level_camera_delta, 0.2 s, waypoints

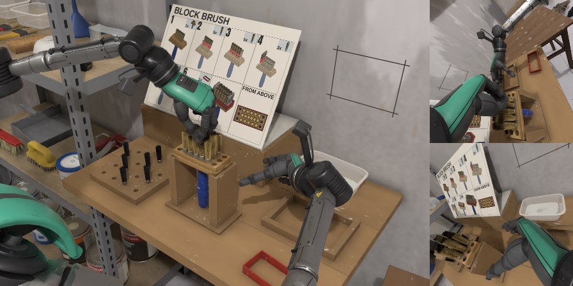R 86 544 756, -79 47 39, 52 17 84, 96, tips 15 -12 123, 21 106 124, 4 106 125, -12 107 122, -28 104 102. L -39 459 770, 6 98 17, -96 1 28, 0, tips 16 -44 124, 24 -51 125, 6 -48 124, -10 -43 56, -22 -42 51. Base. Camera 692, -1 53 85, 100 1 0

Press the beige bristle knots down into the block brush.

R500501500t500500500i500500500m500500500r500500500l500500500 L500512500t501490497i499505498m500502499r500500500l500500500 B500500500
